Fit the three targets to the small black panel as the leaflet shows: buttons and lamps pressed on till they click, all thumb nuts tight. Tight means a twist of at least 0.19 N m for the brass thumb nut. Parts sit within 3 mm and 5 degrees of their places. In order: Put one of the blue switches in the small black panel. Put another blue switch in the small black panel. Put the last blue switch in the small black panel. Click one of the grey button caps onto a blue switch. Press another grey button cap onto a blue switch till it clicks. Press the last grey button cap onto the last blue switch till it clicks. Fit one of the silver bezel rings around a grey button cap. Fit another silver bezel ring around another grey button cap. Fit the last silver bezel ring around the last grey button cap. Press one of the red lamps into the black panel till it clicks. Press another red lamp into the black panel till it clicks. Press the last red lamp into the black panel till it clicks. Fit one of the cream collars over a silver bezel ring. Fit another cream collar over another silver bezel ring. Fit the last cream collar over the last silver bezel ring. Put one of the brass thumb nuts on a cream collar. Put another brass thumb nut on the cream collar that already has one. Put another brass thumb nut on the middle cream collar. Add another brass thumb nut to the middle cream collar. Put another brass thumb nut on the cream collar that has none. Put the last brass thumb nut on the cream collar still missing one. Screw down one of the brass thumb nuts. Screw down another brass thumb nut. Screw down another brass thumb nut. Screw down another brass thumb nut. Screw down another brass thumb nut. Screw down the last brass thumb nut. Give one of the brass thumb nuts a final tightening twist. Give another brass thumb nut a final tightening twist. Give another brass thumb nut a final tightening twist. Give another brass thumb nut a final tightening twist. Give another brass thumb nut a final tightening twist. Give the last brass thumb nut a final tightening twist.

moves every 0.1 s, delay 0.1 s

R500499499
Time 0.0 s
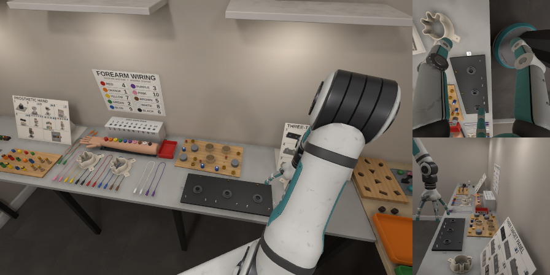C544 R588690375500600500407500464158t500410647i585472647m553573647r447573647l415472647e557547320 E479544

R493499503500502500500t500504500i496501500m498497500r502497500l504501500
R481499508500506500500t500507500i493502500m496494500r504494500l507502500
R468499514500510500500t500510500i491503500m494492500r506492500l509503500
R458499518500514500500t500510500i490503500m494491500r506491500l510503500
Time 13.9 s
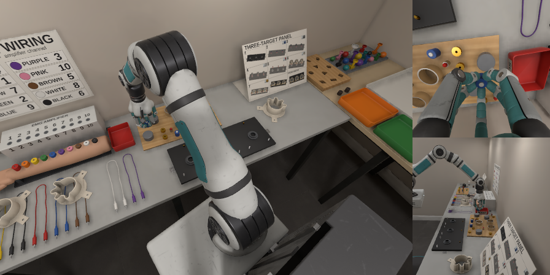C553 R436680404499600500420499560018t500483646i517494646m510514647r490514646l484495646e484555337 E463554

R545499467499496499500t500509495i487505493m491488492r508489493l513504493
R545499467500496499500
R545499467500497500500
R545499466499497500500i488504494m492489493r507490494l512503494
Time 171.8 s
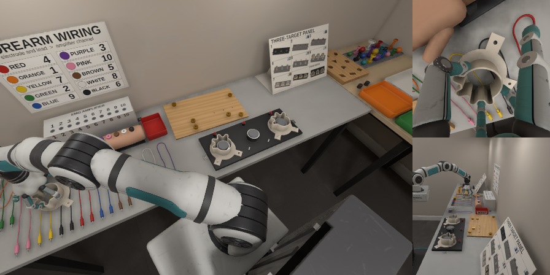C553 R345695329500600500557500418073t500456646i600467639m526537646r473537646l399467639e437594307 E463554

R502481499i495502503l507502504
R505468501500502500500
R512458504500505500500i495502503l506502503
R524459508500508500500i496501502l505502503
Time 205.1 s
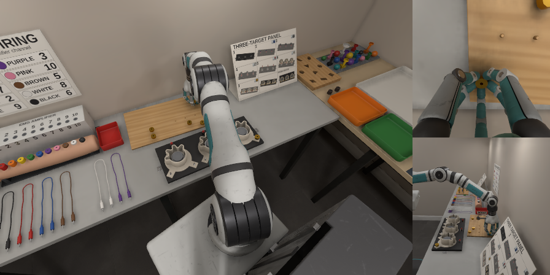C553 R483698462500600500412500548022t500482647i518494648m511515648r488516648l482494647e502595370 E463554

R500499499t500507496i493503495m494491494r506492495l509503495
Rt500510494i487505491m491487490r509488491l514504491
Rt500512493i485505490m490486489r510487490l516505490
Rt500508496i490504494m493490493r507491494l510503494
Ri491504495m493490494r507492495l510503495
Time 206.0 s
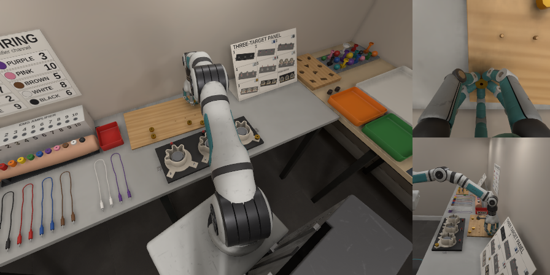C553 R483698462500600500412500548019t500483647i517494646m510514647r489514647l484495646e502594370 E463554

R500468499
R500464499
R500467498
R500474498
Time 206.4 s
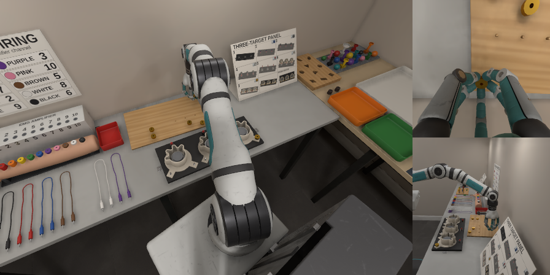C553 R483685462500600500412500548019t500483647i517494646m510514647r489514647l484495646e503586367 E463554

R501484499
Rr508492494l511502495
hold
hold
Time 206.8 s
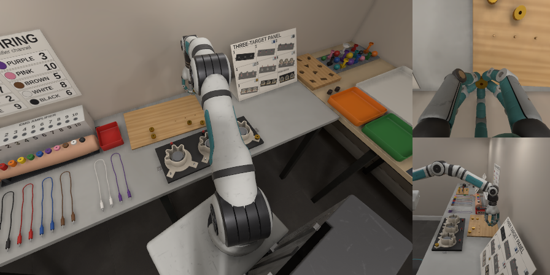C553 R483679462500600500412500548019t500483647i517494646m511514647r489514647l484495647e503585366 E463554

B497503500
B487510500
Ri492505495m492490494 B474519500
B464526500
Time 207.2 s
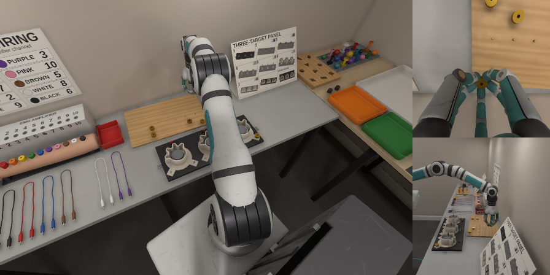C554 R484680460500600500412501548019t500483647i517494646m511515647r489514647l484495647e503584364 E463554

B461529500
B465527500
R499502501 B475519500
B489508500
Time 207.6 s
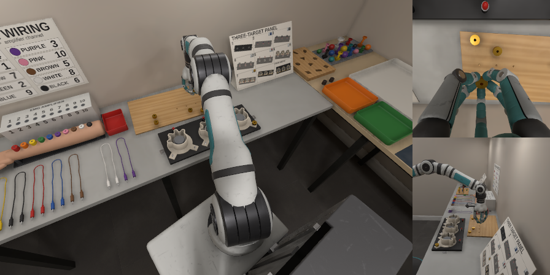C553 R483679462500600500412500548019t500483647i517494646m510515647r489514647l484495647e503585368 E463554

hold
hold
hold
hold
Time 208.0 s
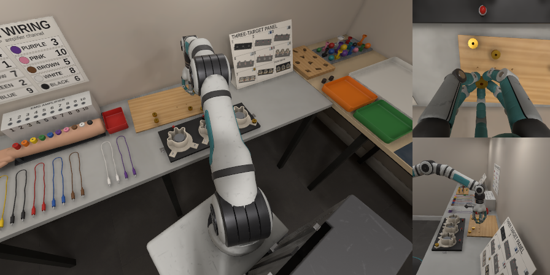C553 R483680461500600500412500548019t500483647i517494646m510515647r489514647l484495647e503585366 E463554

hold
hold
hold
R509499491501501500500
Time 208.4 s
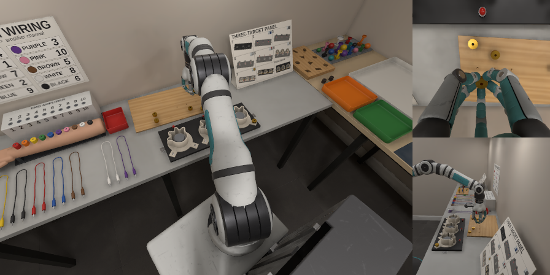C553 R483679462500600500412500548019t500483647i517494646m510515647r489514647l484495647e503585366 E463554

R519498482501503500500
R528497473502504501500i491505495m492489493r509491493l511502493
R533498468502504501500i491504496m492490494r508492494l511501494
R536499465503505501500r509491494l511502494
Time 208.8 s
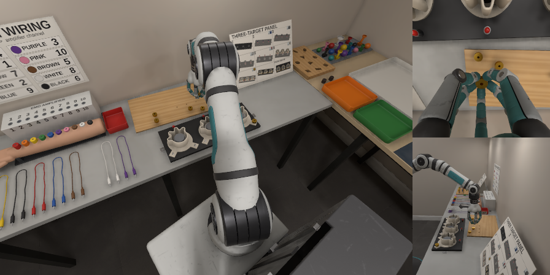C553 R494679452499600503415498552019t500483647i517494646m510515647r489514646l484495646e508570360 E463554

R537499465503505500500t500509495i489505494m491488492r509490493l512502493
R537499465502505500500t500508496i490505495m492489493r508492494l511502494
R536499465502505501500t500509495i489505494m491488492r509490493l512502494
R536499465502505501500t500508496i490505495m492489493r509491494l511502495
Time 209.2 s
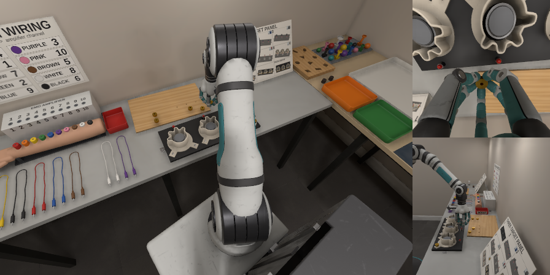C553 R510680437499600507419495558019t500484646i517494646m511515647r490514646l484495646e516557350 E463554

R537498465502505500500
R537499465502505500500i491504495m492490494r508492494l510502495
R536499466502505501500
R535501467502505501500
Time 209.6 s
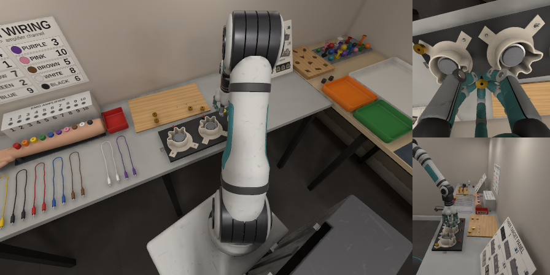C553 R526679422498599511424491564019t500484646i517494646m511515647r489514647l484495646e523548340 E463554

R533504469502504501500
R524510476501504501500
R515515484501503500500
R507516492
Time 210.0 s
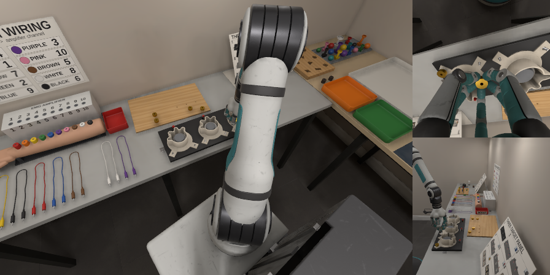C553 R536684412497599514428489568019t500484646i517494646m510515647r489515646l484495646e527546337 E463554

R502512498
R500507499
hold
R500499499
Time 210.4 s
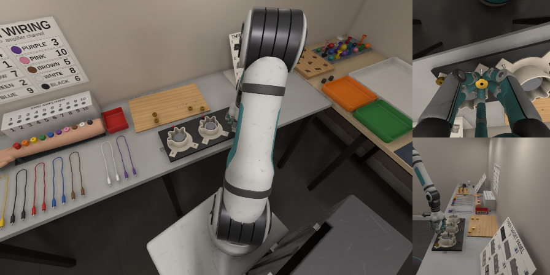C553 R537688412498599514428489568019t500484646i517494646m510515647r489515646l484495646e528547339 E463554

hold
R500499499
R500504499
R500510499
R500511499
R500510499
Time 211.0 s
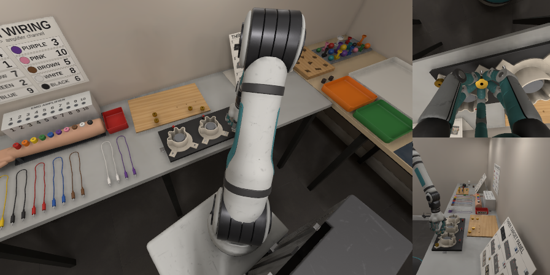C553 R537691412498599514428489568019t500484646i517494646m510515647r489515646l484495646e528549341 E463554

R500507499
R500505499
R501504499
R501504499
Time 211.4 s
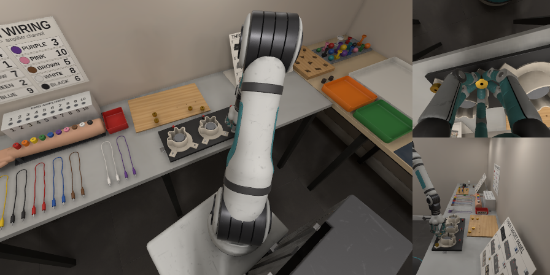C553 R537694412498599514428489568019t500484646i517494646m510515647r489515646l484495646e528551343 E463554

hold
hold
Rt500507496i491505495m492489493
hold
Rt500506497i493504496m494492495r506494496l507501496
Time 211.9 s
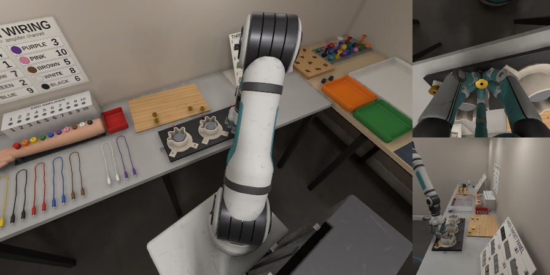C553 R537695412498599514428489568019t500483646i517494646m511515647r489515647l484495646e529551343 E463554

Rt500502499i498501499m498497498r502498499l503500499
Rt500499500i501500500m500501500r500501500l499500500
hold
Rt500499500i501500500m500501500r500501500l499500500
Rt500499500m501501500r500501500
Rt500497500i503499500m502502500r498502500l497499500
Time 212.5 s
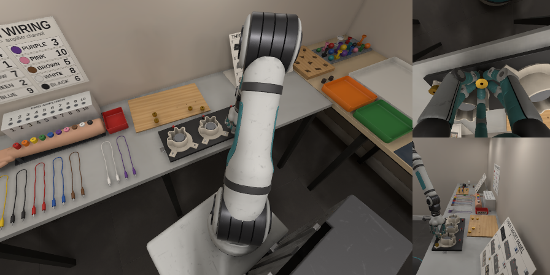C553 R537695412498599514428489568023t500482647i519494647m511516648r488516647l482495647e529551343 E463554

Rt500496499i504499499m502503499r498503499l496498499
Rt500497500i503499500
Rt500498500i501500500l498499500
hold
